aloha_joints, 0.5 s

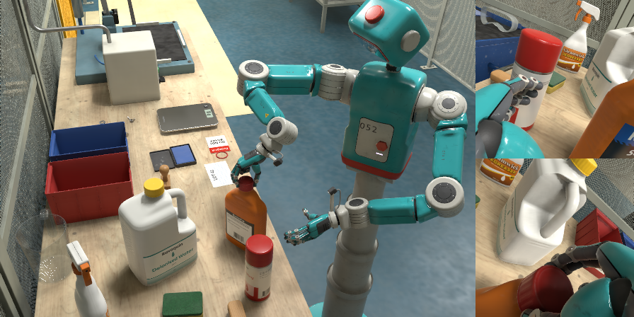R joints 103 61 -111 121 48 -89 125, 361 -231 218, 21 6 -98, 53 -85 6, 32, tips 9 10 82, 15 51 83, 4 52 83, -6 28 37, -14 28 34. L joints 56 23 -98 90 136 24 6, 346 -100 138, 0 -95 -30, -100 0 1, 63, tips 10 22 72, 14 -84 72, 3 -85 73, -8 -85 70, -19 -79 59. Torso joints 521. Camera 1174 227 988, -69 -41 -60, -51 86 0
[0.986, 0.403, -1.709, 1.579, 2.370, 0.417, 0.110, 1.00, 0.010, 0.022, 0.072, 0.014, -0.084, 0.072, 0.003, -0.085, 0.073, -0.008, -0.085, 0.070, -0.019, -0.079, 0.059, 1.799, 1.071, -1.935, 2.105, 0.837, -1.552, 2.187, 0.51, 0.009, 0.010, 0.082, 0.015, 0.051, 0.083, 0.004, 0.052, 0.083, -0.006, 0.028, 0.037, -0.014, 0.028, 0.034, 0.521]

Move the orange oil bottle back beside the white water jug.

[1.035, 0.510, -1.763, 1.743, 2.451, 0.479, 0.052, 1.00, 0.010, 0.023, 0.072, 0.014, -0.085, 0.072, 0.002, -0.086, 0.072, -0.008, -0.085, 0.071, -0.020, -0.081, 0.056, 1.798, 1.069, -1.935, 2.101, 0.837, -1.549, 2.185, 0.26, 0.011, 0.044, 0.069, 0.014, 0.034, 0.078, 0.003, 0.034, 0.076, -0.007, 0.028, 0.037, -0.014, 0.028, 0.034, 0.521]
